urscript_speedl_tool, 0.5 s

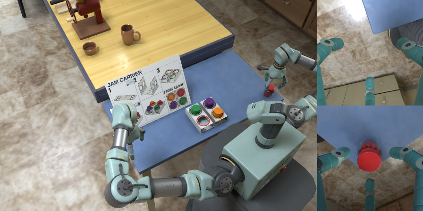R 584 1240 1076, 0 100 0, 69 0 72, 72, tips 0 -45 147, 38 22 146, -38 22 146. L -152 1104 629, 0 100 0, 77 0 64, 96, tips 0 56 147, 48 -28 147, -48 -28 147. Base. Camera 2143, -2 79 61, 100 3 0

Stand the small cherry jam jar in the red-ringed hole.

speedl(in_tool([0.000, -0.001, 0.012, 0.00, 0.00, 0.00]), a=5) # right
rq_move(179) # right
set_thumb([0.000, 0.026, 0.000]) # right
set_index([-0.025, -0.015, 0.000]) # right
set_middle([0.034, -0.019, 0.000]) # right
speedl(in_tool([0.000, 0.000, 0.000, 0.00, 0.00, 0.00]), a=5) # left
rq_move(82) # left
set_thumb([0.000, 0.000, 0.000]) # left
set_index([0.000, 0.000, 0.000]) # left
set_middle([0.000, 0.000, 0.000]) # left
set_base([0.000, 0.000, 0.000])
